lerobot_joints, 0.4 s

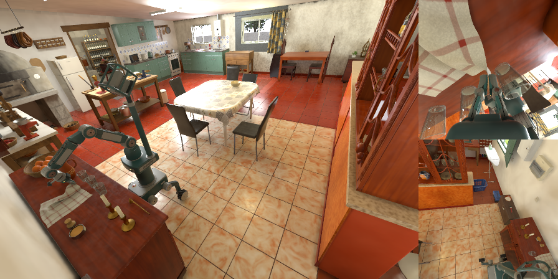R joints -2 38 81 -9 81 31, 536 -7 73, -34 -17 -92, -37 -88 30, 2. Base. Camera 614 1484 1000, -64 -53 -56, -58 81 -10
{"j1.pos": -2.5, "j2.pos": 37.9, "j3.pos": 81.5, "j4.pos": -9.0, "j5.pos": 81.4, "j6.pos": 30.6, "grip.pos": 3, "forward.pos": 0.0, "left.pos": 0.0, "turn_left.pos": 0.0}

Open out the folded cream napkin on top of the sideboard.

{"j1.pos": 5.6, "j2.pos": 35.8, "j3.pos": 87.0, "j4.pos": -4.6, "j5.pos": 72.4, "j6.pos": 9.5, "grip.pos": 7, "forward.pos": 0.0, "left.pos": 0.1, "turn_left.pos": 0.0}
